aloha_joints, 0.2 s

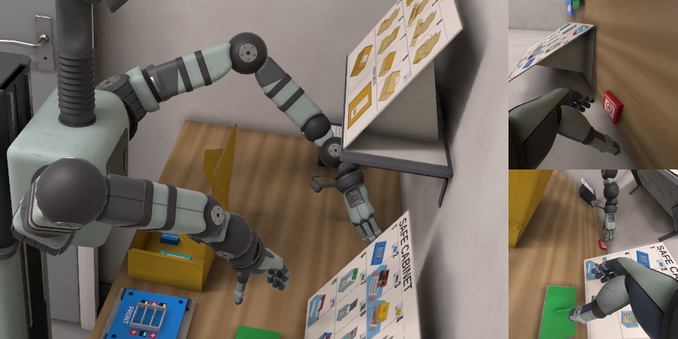R joints 158 41 21 127 17 -15 -61, 432 -164 921, -1 0 -100, 64 77 -1, 70, tips 12 -2 104, 17 81 105, 3 81 105, -11 81 102. L joints 120 22 18 80 -18 -11 -107, 666 156 843, 64 6 -77, -9 100 0, 78, tips 13 6 105, 18 -85 106, 3 -85 105, -11 -85 102. Torso joints 616. Base. Camera 456 -1146 1812, -5 84 -54, 99 12 10
[2.086, 0.377, 0.308, 1.400, -0.320, -0.188, -1.870, 0.97, 0.013, 0.006, 0.105, 0.018, -0.085, 0.106, 0.003, -0.085, 0.105, -0.011, -0.085, 0.102, 2.766, 0.721, 0.369, 2.217, 0.296, -0.258, -1.062, 0.87, 0.012, -0.002, 0.104, 0.017, 0.081, 0.105, 0.003, 0.081, 0.105, -0.011, 0.081, 0.102, 0.616, 0.000, 0.000, 0.000]

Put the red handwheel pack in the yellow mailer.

[1.999, 0.285, 0.361, 1.245, -0.297, -0.211, -1.808, 0.97, 0.013, 0.006, 0.105, 0.018, -0.085, 0.105, 0.003, -0.085, 0.105, -0.011, -0.085, 0.102, 2.767, 0.722, 0.369, 2.219, 0.296, -0.258, -1.062, 0.88, 0.012, -0.002, 0.104, 0.017, 0.082, 0.105, 0.003, 0.081, 0.105, -0.011, 0.082, 0.102, 0.616, 0.000, 0.000, 0.000]
